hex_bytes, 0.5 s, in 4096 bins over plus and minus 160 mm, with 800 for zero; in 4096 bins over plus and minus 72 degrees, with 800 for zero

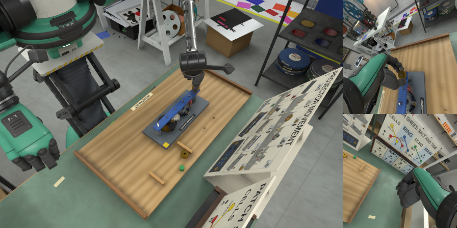R -243 461 243, 0 100 0, 71 0 -70, 0, tips 21 44 80, 17 48 124, 6 44 75, -10 40 66, -22 38 59. L 95 624 614, 0 100 0, -16 0 -99, 24, tips 15 -26 125, 24 -65 126, 7 -65 126, -10 -40 66, -21 -39 60. Base. Camera 724, 1 79 61, 100 -1 0

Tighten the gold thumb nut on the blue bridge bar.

800800800800800800FFF8008008008008008008008008008008008008008008008028058058007FF9F8F4782767375B7E88B47B67F18A97AA8008007DE80A7FF7D9800800800
